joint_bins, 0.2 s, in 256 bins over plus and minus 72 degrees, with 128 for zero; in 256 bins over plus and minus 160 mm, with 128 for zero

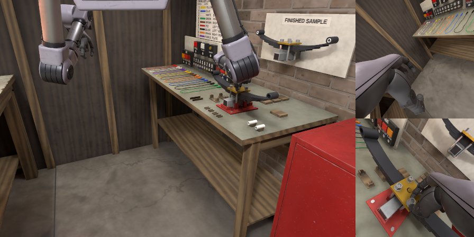R joints -11 23 100 -7 -66 58, 411 -461 985, 2 3 -100, 69 -73 -1, 4, tips 14 34 124, 22 60 125, 5 45 63, -12 43 56, -28 40 51. L joints 1 10 129 8 -92 6, 441 300 1143, 0 0 -100, -100 1 0, 38, tips 15 -10 115, 24 -82 117, 5 -43 74, -11 -40 66, -27 -38 59. Torso joints 758. Base. Camera -770 -140 1353, 91 -1 -41, -1 -100 -1

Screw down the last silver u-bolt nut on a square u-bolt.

141 117 117 109 103 162 0 128 128 128 128 128 128 128 128 128 128 128 128 128 128 128 128 128 128 128 128 128 100 128 128 128 128 128 128 128 128 128 128 128 128 128 128 128 128 128 128 128
